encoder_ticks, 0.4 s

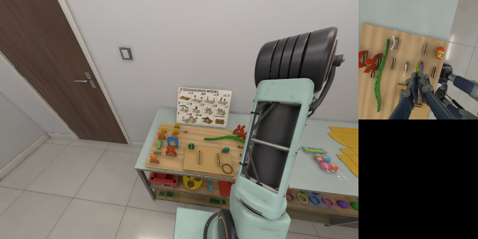R joints -1 32 -44 106 27 53 8, 422 -263 197, 1 -1 -100, -90 -44 0, 3. Torso joints 353. Base. Camera 2 145 735, 73 9 -68, 12 -99 0
2041,2409,1546,3254,2356,2647,2141,3,353,0,0,2048

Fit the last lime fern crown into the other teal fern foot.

1998,2373,1580,3270,2311,2647,2051,0,353,0,0,2048
